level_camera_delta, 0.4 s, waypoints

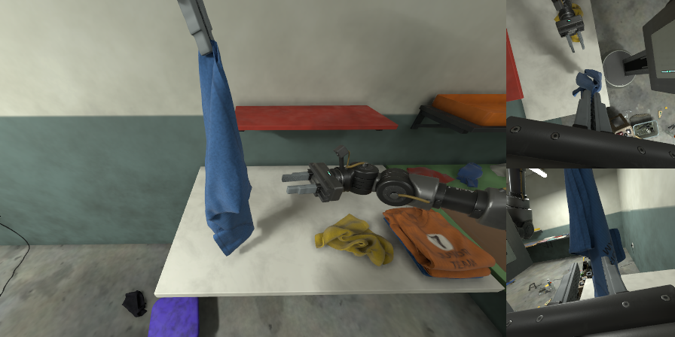R 95 321 356, -99 -3 -15, -15 0 99, 35. L -75 17 352, 30 95 -12, -39 0 -92, 3. Base. Head 0 37. Camera 1408, 0 60 80, 100 0 0

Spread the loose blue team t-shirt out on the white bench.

R484500494498474504500 L495500486500528501502 B500500500
